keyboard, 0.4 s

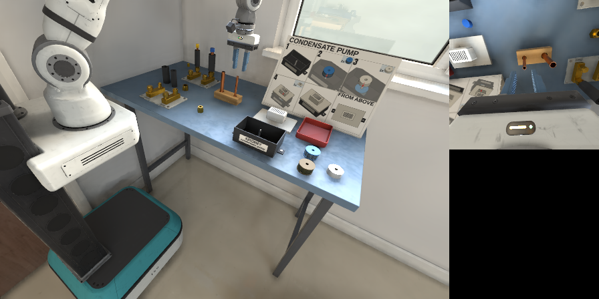R 85 265 839, 0 100 0, -84 0 54, 32. Camera 1222, 6 64 76, 100 -9 0

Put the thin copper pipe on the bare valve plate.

> a1 f5 x3
